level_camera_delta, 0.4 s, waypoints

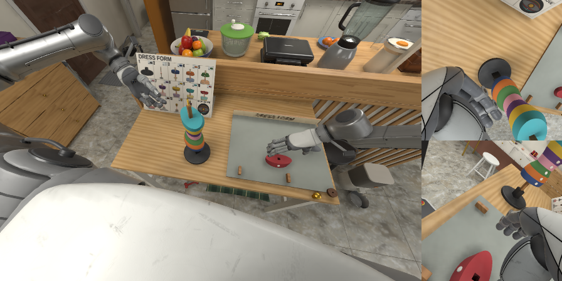R 332 559 263, 0 100 0, -100 0 4, 104, tips 7 -25 126, 25 128 125, 6 128 125, -11 129 121. L -182 356 387, 78 10 -62, 6 -99 -9, 27, tips 14 -24 135, 25 -68 137, 7 -66 137, -11 -43 72. Base. Camera 655, 0 86 52, 100 0 0

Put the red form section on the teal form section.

R494574501499504500500t500498499i500500500m500500500r500500500 L500500500500500500501t500500500i500500500m500500500r500500500 B500500500
